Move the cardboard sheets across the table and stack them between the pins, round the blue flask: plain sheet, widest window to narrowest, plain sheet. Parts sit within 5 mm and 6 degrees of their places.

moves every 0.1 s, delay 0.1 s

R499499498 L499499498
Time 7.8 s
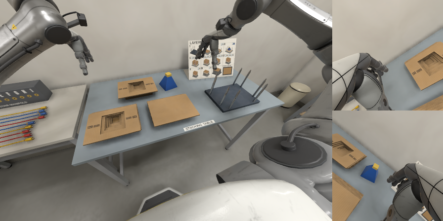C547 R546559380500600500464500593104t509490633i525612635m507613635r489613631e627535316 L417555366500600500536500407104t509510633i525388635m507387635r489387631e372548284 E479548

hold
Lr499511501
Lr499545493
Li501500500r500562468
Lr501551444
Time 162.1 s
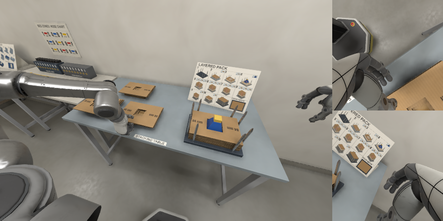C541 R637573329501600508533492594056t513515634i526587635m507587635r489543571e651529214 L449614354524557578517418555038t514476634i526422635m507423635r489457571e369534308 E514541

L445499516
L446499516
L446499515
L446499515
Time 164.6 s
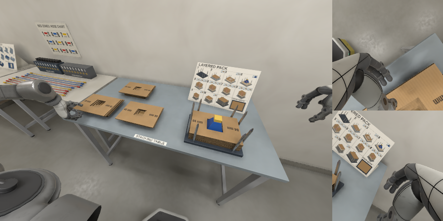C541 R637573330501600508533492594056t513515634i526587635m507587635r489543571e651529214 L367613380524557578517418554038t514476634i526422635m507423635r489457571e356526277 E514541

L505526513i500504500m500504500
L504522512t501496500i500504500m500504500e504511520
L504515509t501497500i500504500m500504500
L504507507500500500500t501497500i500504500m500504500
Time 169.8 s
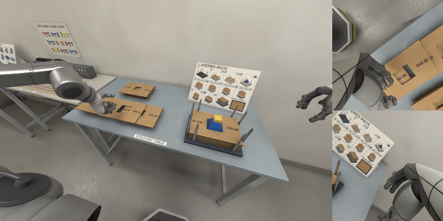C541 R637573329501600508533492594056t513515634i526587635m507587635r489543571e651529214 L426588368527539588511408537032t514474635i526427636m507424636r489456571e357524280 E514541

L464522497487499504500
L475536498491500503500
L487545498
L496546498
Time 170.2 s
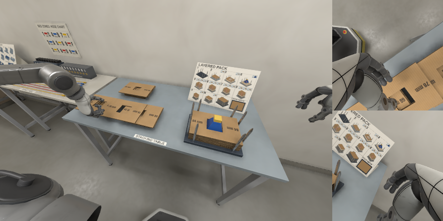C541 R637574330501600508533492594056t513515634i526587635m507587635r489543571e651529215 L411597367524556579516417554038t514476634i525423636m507422636r489456571e357522277 E514541

L500539498
L500526498
L500511499
hold
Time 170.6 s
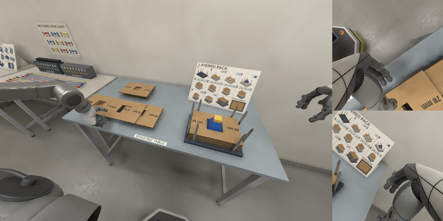C541 R637573329501600508533492594056t513515634i526587635m507587635r489543571e651529214 L410613367524556579516417554038t514476634i525423636m507422636r489456571e356529281 E514541

hold
hold
hold
L502510505t501495500i500504500m500504500
L504521511t501494500i500505500m500506500
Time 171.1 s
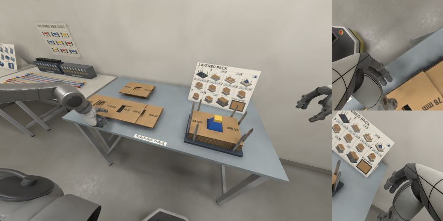C541 R637574329501600508533492594056t513515634i526587635m507587635r489543571e651529214 L410614367523557579516418554038t514476634i525423636m507422636r489456571e356530282 E514541

L504524514t501494500i500505500m500506500
L504520513t501495500i500505500m500506500
L503514510t501496500i500505500m500506500
L503508506t501496500i500506500m500506500
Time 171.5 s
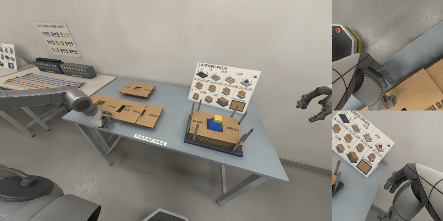C541 R637574329501600508533492594056t513515634i526587635m507587635r489543571e651529214 L412623372524557579516418554024t515469634i525429636m507430636r489456571e356540288 E514541

L501503502t501496500i500506500m500506500
Lt501496500i500506500m500506500
Lt500501500i500506500m500506500
Lt500501500i500506500m500506500
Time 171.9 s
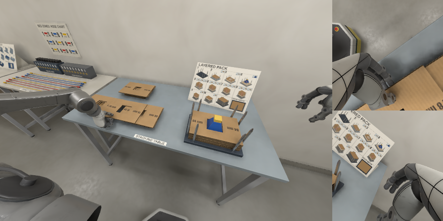C541 R637573329501600508533492594056t513515634i526587635m507587635r489543571e651529214 L413625374524557579516418554012t516465635i525437636m507437636r489456571e357543290 E514541

Li500506500m500506500
L500499500t501494499i500502499m500503498
Lt502484495i499505497m500504496r500500498
Lt503476492i498508496m499507495r500500497
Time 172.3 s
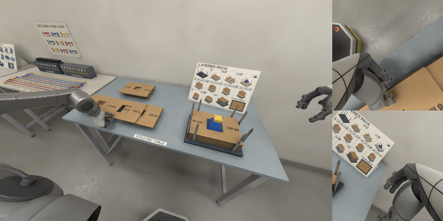C541 R637574329501600508533492594056t513515634i526587635m507587635r489543571e651529214 L413626374523557579516418554008t516467635i526442636m507443636r489456571e357544290 E514541

Lt502477492i498510496m499510495r500500497
Lt502478492m499511494r500500497
Lt502479492i497511495m499512494r500500497
Lt502479492r500500497
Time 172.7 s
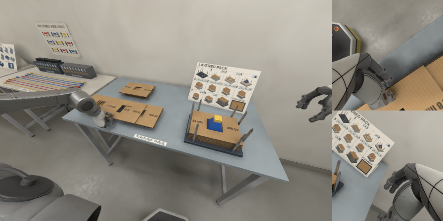C541 R637574329501600508533492594056t513515634i526587635m507587635r489543571e651529214 L413625375524556579516417554005t516463634i526442635m507442635r489456568e357544290 E514541

Lt502479492r500499497
Lt502479493i498511496r500499497
L499499498t502479493r500499497
Lt501479492r500499497
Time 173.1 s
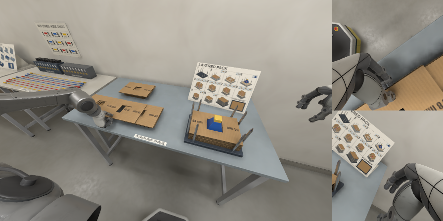C541 R637574329501600508533492594056t513515634i526587635m507587635r489543571e651529214 L413625375524556579516417554004t516463634i525442635m507442635r489455563e357543290 E514541

L499500499t502479492
Lt501479492r500499499
Lt501479492
Lt501479492m499511494
L499499496502499500500t501479492
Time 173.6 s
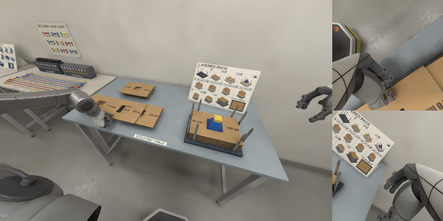C541 R637574329501600508533492594056t513515634i526587635m507587635r489543571e651529214 L412626374524556579516417554004t516463634i526442635m507442635r489454560e356543290 E514541

L497497491507499498500t501479492
L497494490512500497500t501479492
L498490493516500496500t501479493
L499486497517500495500t501479492i498509496m498510495
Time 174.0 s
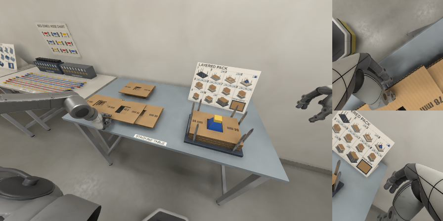C541 R637573329501600508533492594056t513515634i526587635m507587635r489543571e651529214 L412624372524545586513411543003t516463634i526443635m508443634r489454560e356539286 E514541

L500482499517501495500t501478492
L502471502513501496500t501478492i498507497m499508497
L503457506508500497500t501478491
L510450506504500498500t501477491m499506497
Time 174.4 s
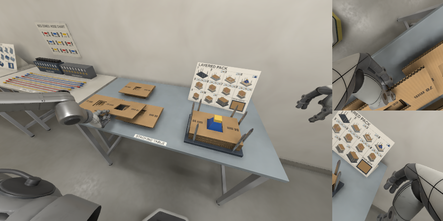C541 R637574330501600508533492594056t513515634i526587635m507587635r489543571e651529214 L412613373527524593507403523002t516463634i525445634m507445634r489454560e356530280 E514541

L522454502502501499500t501477492
L535463498502501500500t501478492
L545472494502501500500t501478491
L551479491502501499500t501478491
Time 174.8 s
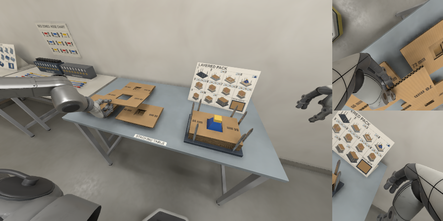C541 R637574330501600508533492594056t513515634i526587635m507587635r489543571e651529215 L423595374528521594506402520002t516463634i525445634m506445634r489454560e357524279 E514541

L553484488502500499500t501478491e504532535
L553486487503500499500t501478491e510539543
L554488487504500499500t500478491e515542549
L554491486503500498500t500478491e526542555
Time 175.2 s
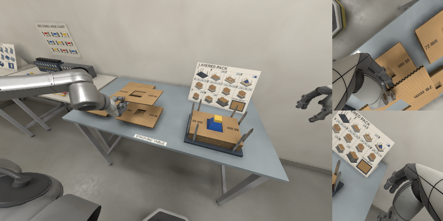C541 R637574330501600508533492594056t513515634i526587635m507587635r489543571e651529214 L445589369529518594506402517002t516462634i525444634m506445634r489454560e358537292 E514541

L555493485503500499500t500478492m500506498
L555494484503500499500t500478492
L554496484504500499500t500478491
L554497483504500499500t500478491
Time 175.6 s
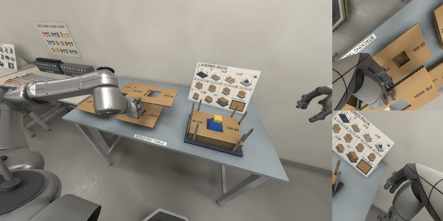C541 R637574329501600508533492594056t513515634i526587635m507587635r489543571e651529214 L468586363529513595504401513002t516462634i525444634m506444634r489454560e372554316 E514541

L554497483503500498500t500478491
L554498482502500499500t499478491e573516543
L553499481502500499500t499478491e575496537
L553499481t499478491e574480531
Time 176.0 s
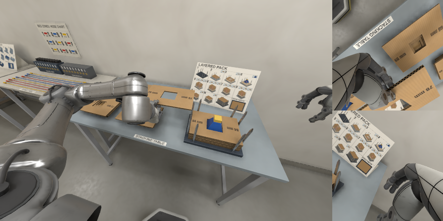C541 R637574329501600508533492594056t513515634i526587635m507587635r489543571e651529214 L492585356529509595503400509002t516462634i525444634m506444634r489454560e400565337 E514541

L552500481501500499500t499478491e573470524
L552501480t499478491e573464517
L551501479t499478491e574464509
L551501479t499478491e570463502
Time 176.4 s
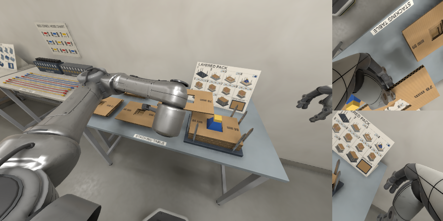C541 R637573329501600508533492594056t513515634i526587635m507587635r489543571e651529214 L514585348529507596502400506002t516462634i525444634m506444634r489454560e432553348 E514541

L551502480t498478491e568464495
L551501481500500500500t498478491e568463488
L551501480t498478491e564465483
L547501481t498478491e554479482
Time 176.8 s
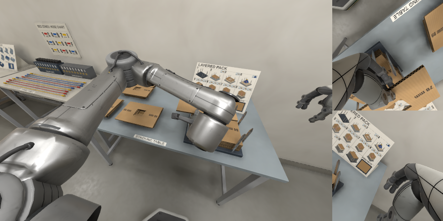C541 R637574329501600508533492594056t513515634i526587635m507587635r489543571e651528214 L536587340528506596502400506002t516462634i525444634m506444634r489454560e463537346 E514541

L541500484t498478491e544486482
L528500489t498478491e529486486
L511500494t498478491
Lt497478491i499506497
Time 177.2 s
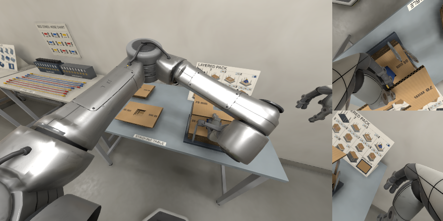C541 R637574329501600508533492594056t513515634i526587635m507587635r489543571e650529214 L552587334528506596502400506002t516462634i525444634m506444634r489454560e483529338 E514541

Lt497478491
Lt497478491
Lt497478491
L500499499t497478491
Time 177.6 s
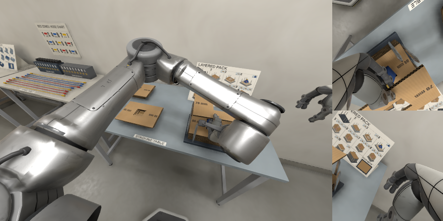C541 R637574329501600508533492594056t513515634i526587635m507587635r489543571e651529214 L552587334529507596502400507002t517462634i526444634m506444635r489454560e483528338 E514541

L503499497t497478491 B501502502
L507499494500501499500t497478491m500506497 B502505504
L509499493500502499500t497478491 B503508505
L509499493t497478491i498506498 B503509506
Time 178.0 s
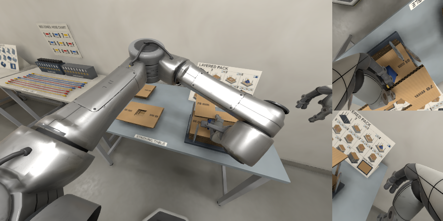C541 R637574329501600508533492594056t513515634i526587635m507587635r489543571e650529214 L554587332529507595502400507002t517462634i526444634m506444634r489454560e485529338 E514541

L508498493501501500500t496478491 B503508505
Lt496479491 B502504503
L502499497t496479491i498507497
Lt496479491
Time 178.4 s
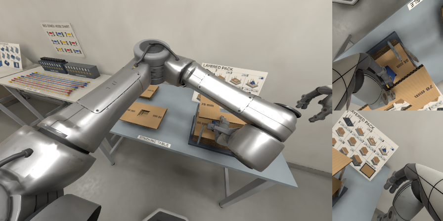C541 R637573329501600508533492594056t513515634i526587635m507587635r489543571e651529214 L558587330531506595502400506002t517462633i525443634m507444634r489454560e489529335 E514541

Lt496479491
Lt496479492
Lt496479492
Lt496479492
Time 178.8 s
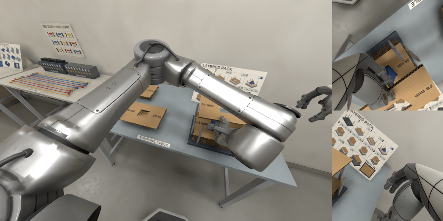C541 R637574329501600508533492594056t513515634i526587635m507587635r489543571e650529214 L558587330531506595502400506002t517462633i525444634m507444634r489454560e489529336 E514541

Lt496478492i499507498
Lt495478491
Lt495478491
Lt495478491
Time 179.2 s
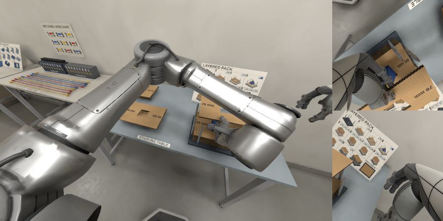C541 R637574329501600508533492594056t513515634i526587635m507587635r489543571e650529214 L558587330531506595502400506002t517462634i525444635m507444634r489454560e489529336 E514541

L498501500499500500500t495478491
L498505501496501502500t495478491m500506498
L498511502494502503500t495478491
L498518502t495479491
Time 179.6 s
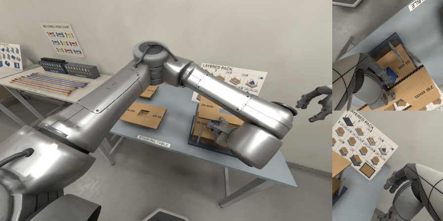C541 R637574329501600508533492594056t513515634i526587635m507587635r489543571e650529214 L558589331531511594504401510002t517462634i525444635m507443635r489454560e488530336 E514541

L498523500t495479491
L499525499t494479491
L499527499499500500500t494479491
L499530499496500501500t494479492
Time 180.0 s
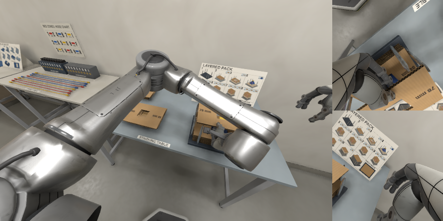C541 R637574329501600508533492594056t513515634i526587635m507587635r489543571e650529214 L558599331532513594505401512002t517461633i525443635m508443635r489454560e488536337 E514541

L498531499494500502500t494479492
L499526500t494479492
L499518499t494479492
L499508498t494479492
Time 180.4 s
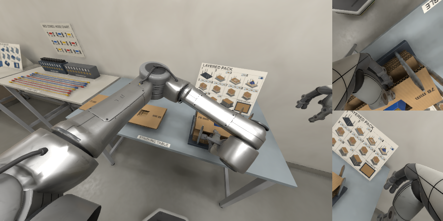C541 R637574329501600508533492594056t513515634i526587635m507587635r489543571e650529214 L558612331531519593507402517002t517461633i525443635m508443635r489454560e488545338 E514541

Lt494479492
L498499500t494479491
Lt494479491
Lt494479491
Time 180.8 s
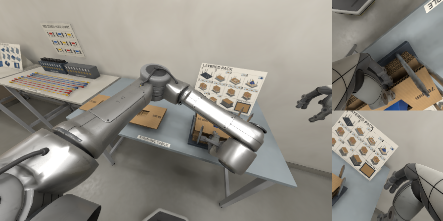C541 R637574329501600508533492594056t513515634i526587635m507587635r489543571e650529214 L558613331531519593507402518002t517461633i525443635m508443635r489454560e488547338 E514541

L499499499t494480492
Lt494480492
L499499500t494480492
Lt494480491
Lt494480491i499507497m499507496
Lt493479491
Lt496482493i499506497m499506497
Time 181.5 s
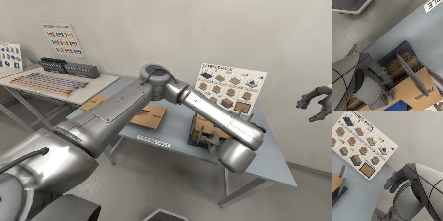C541 R637574329501600508533492594056t513515634i526587635m507587635r489543571e650529214 L558613331532519593507402518002t517461633i525443635m508443635r489454560e488547338 E514541

L499498499496500501500t497491497i499502499m499503499
L499498500490500503500t500500501i499500500m500500501
L498497500487500504500t500501500i499499500m500499500e490500505
L498497499487500504500i500499500
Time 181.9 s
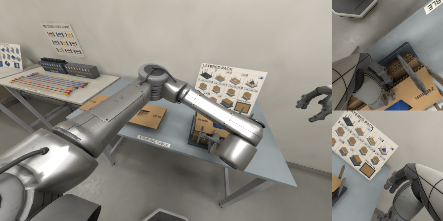C541 R637574329501600508533492594056t513515634i526587635m507587635r489543571e650529214 L558613331531526592509403524004t516463634i526443635m507443635r489454560e486547339 E514541

L498498498487499504500t500500499i500499500m500499499
L498500497486499504500t500501499i500498500m500498500
L498501498486499504500t499505500i500494500m500493500r500501502
L498501499487500503500t498509500i500489500m500488500r500502505
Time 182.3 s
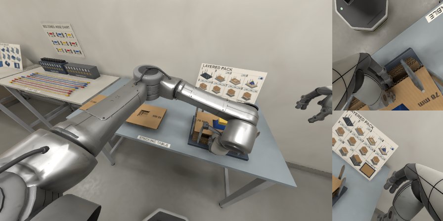C541 R637574329501600508533492594056t513515634i526587635m507587635r489543571e650529214 L557614330528546585515411543007t516464633i525441635m507441635r489454560e482548341 E514541

L497500495491500502500t498511501i500487500m500487500r500501506
L496499490t498511501i500488501m500488501r500501506
L492498481t499506501i500491501r500501505
L488497474t500502500i500496500r500501504
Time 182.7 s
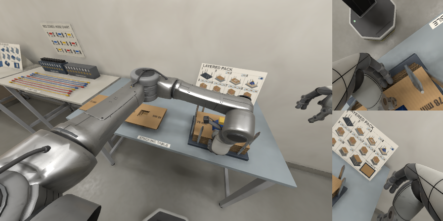C541 R637574329501600508533492594056t513515634i526587635m507587635r489543571e650529214 L556615328526557578517418555034t514476634i525426635m507426635r489455567e480551342 E514541

L474495480t500499500
L457494493t500498500
L447496506
L444500515
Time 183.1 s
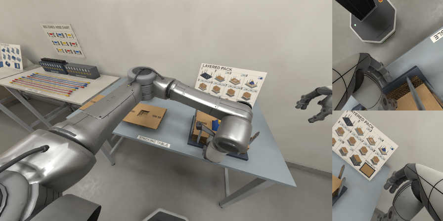C541 R637574329501600508533492594056t513515634i526587635m507587635r489543571e650529214 L546614321526557578517418554039t514477634i525422635m507422636r489456571e474549344 E514541

L444503520e444496510
L445503521
L445503520
L445503520
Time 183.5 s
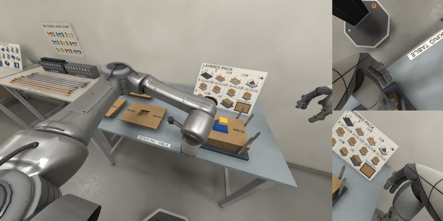C541 R637574329501600508533492594056t513515634i526587635m507587635r489543571e651529214 L523614328527557578517418554038t514476634i525422635m507422636r489456571e451547348 E514541

L444503520
L445501519e434491488
L445501519
L445500518
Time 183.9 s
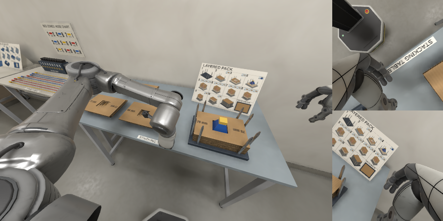C541 R637574329501600508533492594056t513515634i526587635m507587635r489543571e651528214 L500615337526557578517418554038t514476634i525422635m507422636r489456571e422545346 E514541

L444500518
L445500518
L445500518e441486460
L445499518e446484456
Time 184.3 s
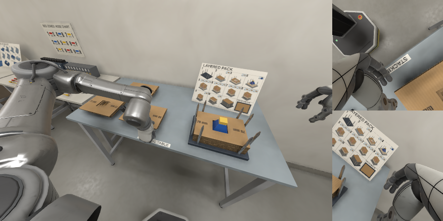C541 R637574329501600508533492594056t513515634i526587635m507587635r489543571e651528214 L478615345526557578517418554038t514476634i525422635m507422636r489456571e394542333 E514541

L445499518e452486454
L445500518e459487454
L445500518
L445500518
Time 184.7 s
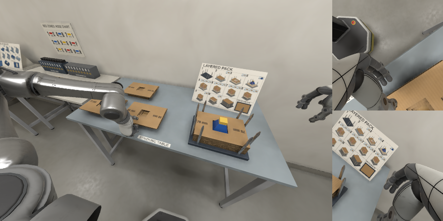C541 R637574329501600508533492594056t513515634i526587635m507587635r489543571e651529214 L454616353526557578517418554038t514476634i525422635m507422636r489456571e373535314 E514541

L446499518
L446499517
L446500517
L445500518
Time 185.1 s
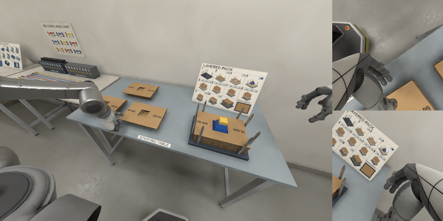C541 R637574329501600508533492594056t513515634i526587635m507587635r489543571e651529214 L432616361526557578517418554038t514476634i525422635m507422636r489456571e361531295 E514541

L445499518
L446499518
L446499517
L446500517
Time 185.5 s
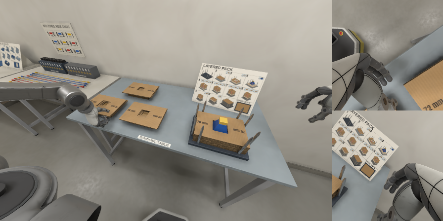C541 R637574329501600508533492594056t513515634i526587635m507587635r489543571e651529214 L408616370526557578517418555038t514476634i525422635m507422636r489456571e357528284 E514541

L446500517
L446500517
L451499516
L458499513
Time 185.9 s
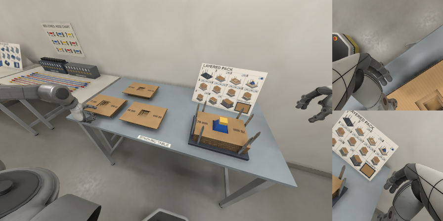C541 R637574330501600508533492594056t513515634i526587635m507587635r489543571e651529214 L385616378526557578517418555038t514476634i525422635m507422636r489456571e356527280 E514541

L473499508
L489499503
hold
hold
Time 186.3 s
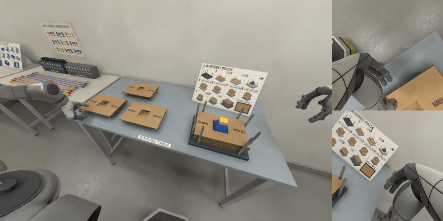C541 R637574329501600508533492594056t513515634i526587635m507587635r489543571e652529214 L373616382526557578517418554038t514476634i525422635m507422636r489456571e356528281 E514541

hold
hold
hold
L502499498
hold
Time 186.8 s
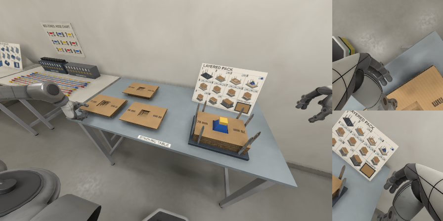C541 R637574329501600508533492594056t513515634i526587635m507587635r489543571e651529214 L373616382526557578517418554038t514476634i525422635m507422636r489456571e356528281 E514541

hold
hold
L503510505t500497500i500502500m499504499
L507521511t501495500i500504500m499506499
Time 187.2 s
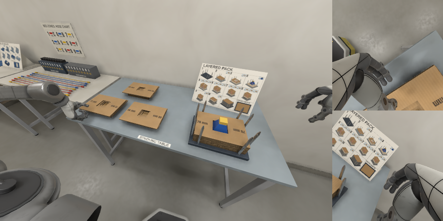C541 R637574329501600508533492594056t513515634i526587635m507587635r489543571e651529214 L374616382526557578518418554038t514476634i525422635m507422636r489456571e356528281 E514541

L508524513499500501500t501495500i500504500m500506500
L507519512t501496500i500504500m500504500e506511521
L505513509t501496500i500504500m500505500
L504507507t501496500i500504500m500505500
